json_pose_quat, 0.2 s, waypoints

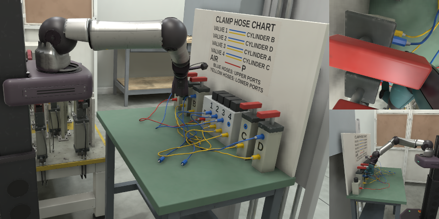R 675 182 983, 52 76 -38, -14 -36 -92, 0, tips 14 37 105, 18 59 109, 7 45 63, -10 43 56, -22 41 51. Base. Camera -162 -1027 1393, 49 81 -33, 86 -50 7
{"arm": {"position": [0.675, 0.182, 0.983], "rotation": [0.525, -0.803, 0.210, -0.189], "gripper": 0.000, "thumb": [0.014, 0.037, 0.105], "index": [0.018, 0.059, 0.109], "middle": [0.007, 0.045, 0.063], "ring": [-0.010, 0.043, 0.056], "little": [-0.022, 0.041, 0.051]}, "base": [0.000, 0.000, 0.000]}

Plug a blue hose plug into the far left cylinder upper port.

{"arm": {"position": [0.679, 0.180, 0.986], "rotation": [0.524, -0.804, 0.205, -0.193], "thumb": [0.021, 0.059, 0.091], "index": [0.024, 0.034, 0.091], "middle": [0.007, 0.044, 0.064], "ring": [-0.010, 0.043, 0.057], "little": [-0.021, 0.041, 0.051]}}
